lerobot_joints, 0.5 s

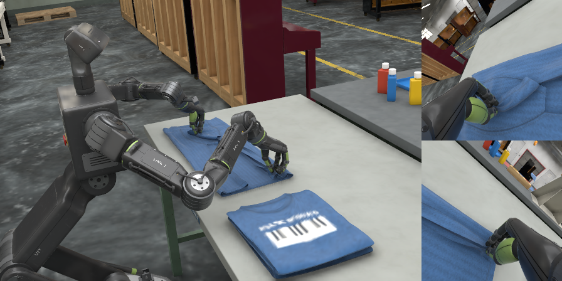R joints 52 41 -43 100 41 -82 37, 567 -229 830, 1 1 -100, 100 4 1, 0, tips 13 38 124, 20 52 126, 3 52 125, -13 52 122, -29 54 110. L joints 65 53 -69 126 42 -103 92, 448 238 831, -1 0 -100, -86 -50 1, 1, tips 13 -37 124, 22 -51 126, 4 -55 126, -13 -52 122, -29 -54 110. Torso joints 306. Base. Camera -88 -1674 1611, 27 88 -39, 94 -33 -9
{"right_j1.pos": 51.9, "right_j2.pos": 41.3, "right_j3.pos": -42.8, "right_j4.pos": 100.1, "right_j5.pos": 41.3, "right_j6.pos": -82.3, "right_j7.pos": 36.9, "right_grip.pos": 0, "right_thumb_x.pos": 13.4, "right_thumb_y.pos": 38.3, "right_thumb_z.pos": 124.0, "right_index_x.pos": 20.3, "right_index_y.pos": 51.7, "right_index_z.pos": 125.8, "right_middle_x.pos": 3.2, "right_middle_y.pos": 51.7, "right_middle_z.pos": 124.6, "right_ring_x.pos": -13.0, "right_ring_y.pos": 51.7, "right_ring_z.pos": 121.6, "right_little_x.pos": -28.7, "right_little_y.pos": 54.1, "right_little_z.pos": 110.0, "left_j1.pos": 65.3, "left_j2.pos": 53.3, "left_j3.pos": -68.9, "left_j4.pos": 126.1, "left_j5.pos": 41.6, "left_j6.pos": -103.1, "left_j7.pos": 91.8, "left_grip.pos": 1, "left_thumb_x.pos": 12.9, "left_thumb_y.pos": -37.4, "left_thumb_z.pos": 124.2, "left_index_x.pos": 22.0, "left_index_y.pos": -51.1, "left_index_z.pos": 125.7, "left_middle_x.pos": 4.4, "left_middle_y.pos": -54.8, "left_middle_z.pos": 125.9, "left_ring_x.pos": -13.0, "left_ring_y.pos": -51.6, "left_ring_z.pos": 121.7, "left_little_x.pos": -28.9, "left_little_y.pos": -53.8, "left_little_z.pos": 110.0, "t1.pos": 305.9, "forward.pos": 0.0, "left.pos": 0.0, "turn_left.pos": 0.0}

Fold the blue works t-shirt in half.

{"right_j1.pos": 51.9, "right_j2.pos": 41.3, "right_j3.pos": -42.8, "right_j4.pos": 100.1, "right_j5.pos": 41.3, "right_j6.pos": -82.3, "right_j7.pos": 36.9, "right_grip.pos": 27, "right_thumb_x.pos": 15.3, "right_thumb_y.pos": 26.3, "right_thumb_z.pos": 124.6, "right_index_x.pos": 21.1, "right_index_y.pos": 68.0, "right_index_z.pos": 125.1, "right_middle_x.pos": 4.0, "right_middle_y.pos": 67.3, "right_middle_z.pos": 125.6, "right_ring_x.pos": -13.0, "right_ring_y.pos": 68.1, "right_ring_z.pos": 121.3, "right_little_x.pos": -27.3, "right_little_y.pos": 69.6, "right_little_z.pos": 108.7, "left_j1.pos": 65.3, "left_j2.pos": 53.3, "left_j3.pos": -68.9, "left_j4.pos": 126.1, "left_j5.pos": 41.6, "left_j6.pos": -103.1, "left_j7.pos": 91.8, "left_grip.pos": 28, "left_thumb_x.pos": 15.5, "left_thumb_y.pos": -25.5, "left_thumb_z.pos": 124.2, "left_index_x.pos": 20.9, "left_index_y.pos": -67.9, "left_index_z.pos": 124.9, "left_middle_x.pos": 4.1, "left_middle_y.pos": -67.9, "left_middle_z.pos": 124.9, "left_ring_x.pos": -13.0, "left_ring_y.pos": -67.6, "left_ring_z.pos": 121.7, "left_little_x.pos": -27.5, "left_little_y.pos": -69.8, "left_little_z.pos": 109.4, "t1.pos": 305.9, "forward.pos": 0.0, "left.pos": 0.0, "turn_left.pos": 0.0}
